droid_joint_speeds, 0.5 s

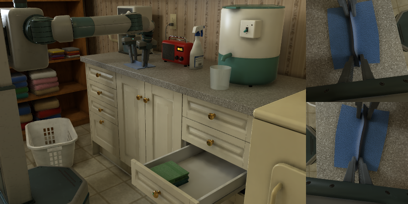R joints 93 18 -101 62 105 -73 -41, 763 -81 450, 3 21 -98, 99 -13 0, 10. L joints 85 11 -80 49 90 -87 -60, 782 64 450, -3 -21 -98, -99 13 0, 20. Torso joints 680. Camera -418 -1630 853, 59 74 -32, 78 -63 -1

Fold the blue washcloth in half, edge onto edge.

[0.00, 0.00, 0.00, 0.01, 0.00, 0.00, 0.00, 0.96, 0.00, 0.00, 0.00, 0.01, 0.00, 0.00, 0.01, 0.95, 0.000]
